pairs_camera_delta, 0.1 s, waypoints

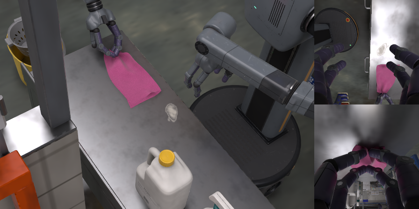R -176 -206 2053, 31 88 35, 83 -44 36, 2, tips 22 -7 172, 22 14 173, -22 5 176, -22 -8 176. L 172 -79 1790, -7 57 82, -82 43 -37, 99, tips 22 59 176, 22 -59 176, -22 -59 176, -22 59 176. Camera 2453, 7 -57 -82

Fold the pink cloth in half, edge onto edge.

R: position x=+2 y=-4 z=-11 rotation rx=-0.1 ry=-0.2 rz=-0.6 grip=-2 thumb thumb_x=+0 thumb_y=+16 thumb_z=-9 index index_x=+0 index_y=-25 index_z=-13 middle middle_x=+0 middle_y=-37 middle_z=-23 ring ring_x=+0 ring_y=+36 ring_z=-23 | L: position x=+0 y=+0 z=+0 grip=+1 thumb thumb_x=+0 thumb_y=+0 thumb_z=+0 index index_x=+0 index_y=+0 index_z=+0 middle middle_x=+0 middle_y=+1 middle_z=+0 ring ring_x=+0 ring_y=+0 ring_z=+0
